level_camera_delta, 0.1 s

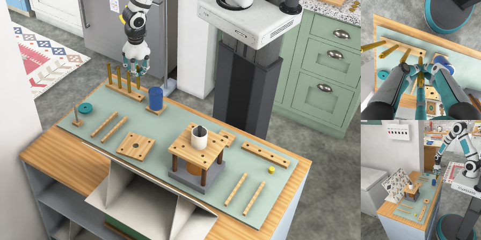R -150 1172 1429, 0 100 1, 37 1 -93, 9, tips 0 -12 147, 11 -3 147, 7 10 147, -8 11 147, -12 -4 146. Base. Camera 1333, 1 71 70, 100 -2 0

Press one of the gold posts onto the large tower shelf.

R500466499500500500491t500509495i489504493m493490492r508489492l511505494 B500500500
